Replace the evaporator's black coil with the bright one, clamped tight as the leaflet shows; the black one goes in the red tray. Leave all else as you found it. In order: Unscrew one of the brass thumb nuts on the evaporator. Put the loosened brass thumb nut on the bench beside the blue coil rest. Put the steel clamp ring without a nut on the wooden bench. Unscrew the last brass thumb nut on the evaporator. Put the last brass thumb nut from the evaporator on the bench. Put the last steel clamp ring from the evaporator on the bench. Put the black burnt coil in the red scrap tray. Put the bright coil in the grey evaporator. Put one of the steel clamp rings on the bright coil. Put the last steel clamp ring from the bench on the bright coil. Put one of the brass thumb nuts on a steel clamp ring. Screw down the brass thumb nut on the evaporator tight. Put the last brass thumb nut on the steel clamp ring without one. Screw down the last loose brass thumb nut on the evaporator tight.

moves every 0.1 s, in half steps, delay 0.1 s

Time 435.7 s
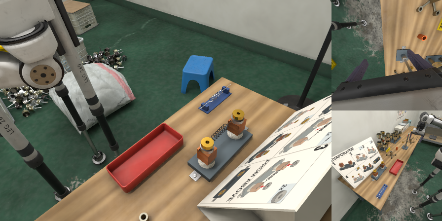C545 R406582295493599491581500441110e332550339

hold
R508500504500504500500
R518500511499508498500
R538500521501516496500
R556500532501526496500e525468486
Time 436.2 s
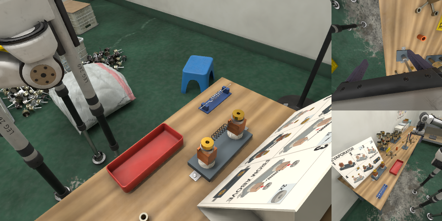C545 R408582296494599491578500438110e333549338

R572500540503532495500e533470473
R577500545502536493500e539480465
R582500545501536491500e542490455
R582500547501538491500e550500446
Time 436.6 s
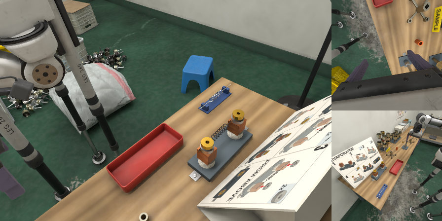C545 R423583305496600493562497421110e339544333

R584500547502538493500e555494447
R582502547502538493500e561496447
R582500545502538493500e566502443
R582500547501538491500e570500448
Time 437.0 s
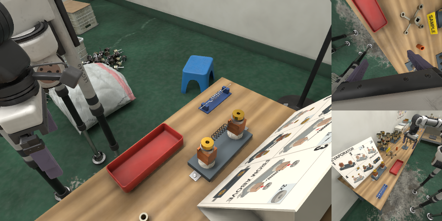C545 R440582314499600494538495408110e351542323

R583500545501538491500e575496453
R584500547501538491500e578488463
R582500545502538493500e582494461
R582500545502538493500e587498464
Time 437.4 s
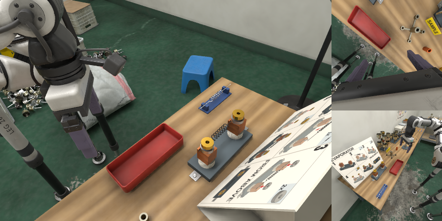C545 R457583324503600494511494401110e366541313

R582500545502538493500e592504465
R582500547501538491500e597510467
R584500547501538491500e595504476
R583500545501536491500e598502484
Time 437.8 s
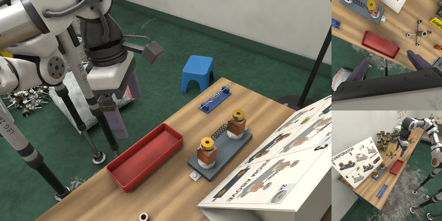C545 R474582333506600494484495401110e386541306

R582498545502538493500e596496493
R582500545502538493500e599504496
R582500545501538491500e595502503
R582500545501538491500e599510506
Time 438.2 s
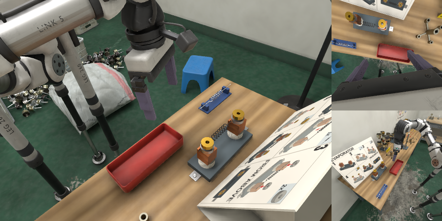C545 R491582343509599492458497409110e406541304

R582498545501538491500e598508513
R582500545502536493500e595500522
R580504542500536494500e591508523
R578508534499538492500e584508526
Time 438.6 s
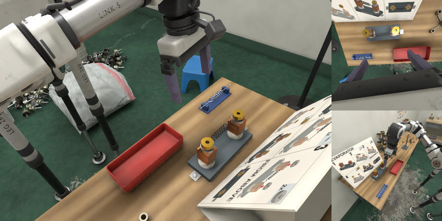C545 R508582352511599490435500424110e427542307

R572518523501538491500
R566526510501538491500
R558536496502536493500
R548542487500532494500
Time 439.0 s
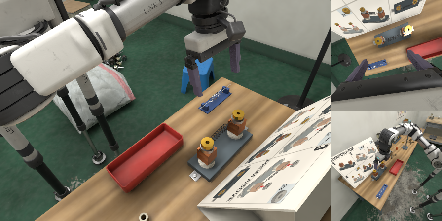C545 R524588356513598487415504447110e443544313

R536538482500526494500
R522530483501518496500
R513518488501510497500
R505508494499504498500
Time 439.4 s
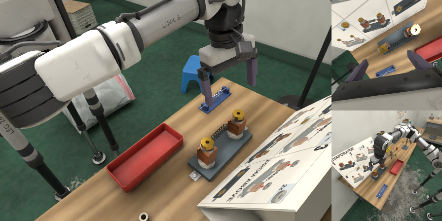C545 R530594353514598485409507459110e446546313

hold
hold
hold
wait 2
R502506499503504501460e501496504
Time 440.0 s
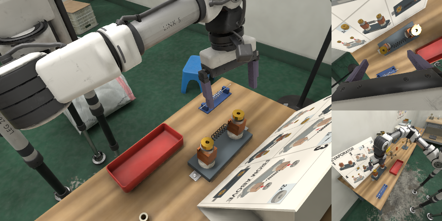C545 R530594352514598485409507460110e446547313

R506512498505510503460
R511520496508520504460
R515526495510526505500
R519532494511530507460
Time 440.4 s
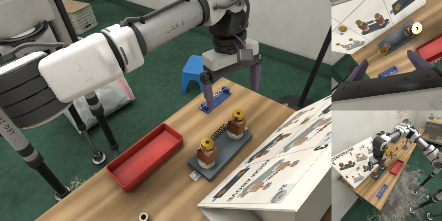C545 R531596352512598487406507467108e447547314

R519534494513530507460
R515530495510528505465
R510526497508524504500
R504522499508520504500
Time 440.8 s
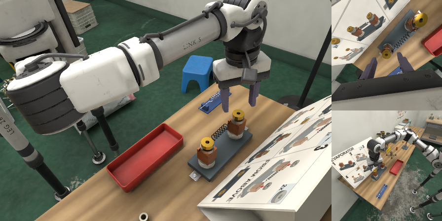C545 R535603351505600493401504488050e452552314

R502520499508516504500
R502518499505514503500e504508499
R501518502505514503500e502504499
R501516502505514503500
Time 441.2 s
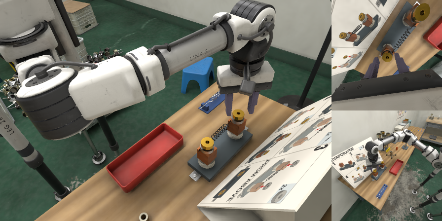C545 R535607351502600497400502501044e453554314

R501514502505512503500
R500508500
hold
R498500501500500500500
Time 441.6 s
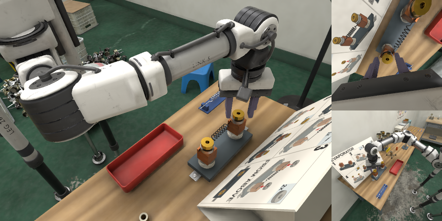C545 R535610351500600500400500509044e453556314

R500500500500500500474
hold
hold
hold
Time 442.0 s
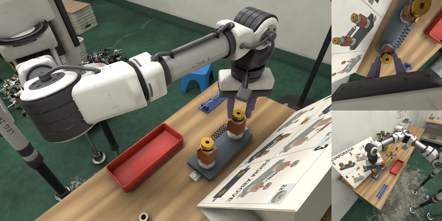C545 R535610351500600500400500509030e453556314

hold
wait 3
R502500499500454500500
R502500499499408498500e503514497
R502500499499384498500
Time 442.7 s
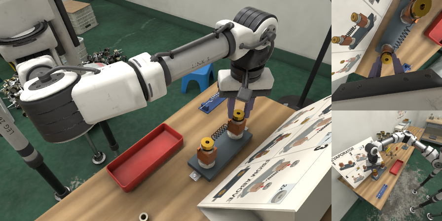C545 R535610351500600500400500498029e453557314

R502500499499382498500e503516497
R502500499499382498500
R502500499499384498500e504514499
R502500499499384498500
